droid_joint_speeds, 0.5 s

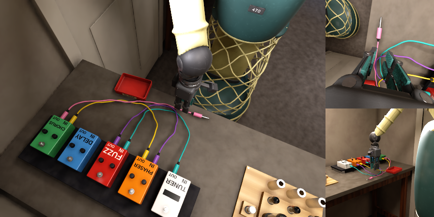R joints 143 13 21 116 -40 -38 -41, 653 -128 943, 0 -1 -100, 100 -10 0, 26. Torso joints 606. Camera 1002 -72 1575, -42 -17 -89, -39 92 1

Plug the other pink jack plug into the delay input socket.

[-0.11, -0.11, 0.10, 0.03, -0.11, 0.10, -0.12, 0.77, 0.000]
